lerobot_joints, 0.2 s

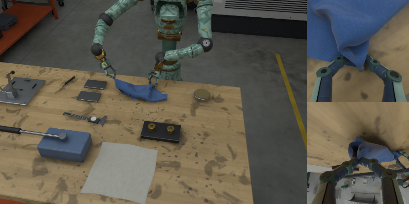R joints 12 53 -23 85 90 -57 -154, 385 -264 960, 33 56 -76, -87 50 -1, 0, tips 0 -4 95, 0 6 95. L joints 40 16 -83 90 25 -63 132, 338 -55 892, 32 -24 -91, -61 -80 0, 13, tips 0 13 97, 0 -12 97. Torso joints 548. Camera 1512 157 1829, -73 -13 -67, -17 99 0
{"right_j1.pos": 12.3, "right_j2.pos": 53.1, "right_j3.pos": -22.6, "right_j4.pos": 85.5, "right_j5.pos": 89.9, "right_j6.pos": -57.3, "right_j7.pos": -154.3, "right_grip.pos": 0, "right_thumb_x.pos": 0.0, "right_thumb_y.pos": -4.0, "right_thumb_z.pos": 94.9, "right_index_x.pos": 0.0, "right_index_y.pos": 6.2, "right_index_z.pos": 95.0, "left_j1.pos": 39.7, "left_j2.pos": 16.2, "left_j3.pos": -82.8, "left_j4.pos": 89.5, "left_j5.pos": 24.7, "left_j6.pos": -62.9, "left_j7.pos": 131.5, "left_grip.pos": 16, "left_thumb_x.pos": 0.0, "left_thumb_y.pos": 12.5, "left_thumb_z.pos": 96.6, "left_index_x.pos": 0.0, "left_index_y.pos": -11.8, "left_index_z.pos": 97.3, "t1.pos": 547.6}

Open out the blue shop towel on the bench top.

{"right_j1.pos": 12.3, "right_j2.pos": 53.1, "right_j3.pos": -22.6, "right_j4.pos": 85.5, "right_j5.pos": 89.9, "right_j6.pos": -57.3, "right_j7.pos": -154.3, "right_grip.pos": 0, "right_thumb_x.pos": 0.0, "right_thumb_y.pos": 6.8, "right_thumb_z.pos": 88.8, "right_index_x.pos": 0.0, "right_index_y.pos": -10.3, "right_index_z.pos": 85.7, "left_j1.pos": 39.7, "left_j2.pos": 16.2, "left_j3.pos": -82.8, "left_j4.pos": 89.5, "left_j5.pos": 24.7, "left_j6.pos": -62.9, "left_j7.pos": 131.5, "left_grip.pos": 4, "left_thumb_x.pos": 0.0, "left_thumb_y.pos": 7.5, "left_thumb_z.pos": 96.6, "left_index_x.pos": 0.0, "left_index_y.pos": -5.8, "left_index_z.pos": 97.3, "t1.pos": 547.6}
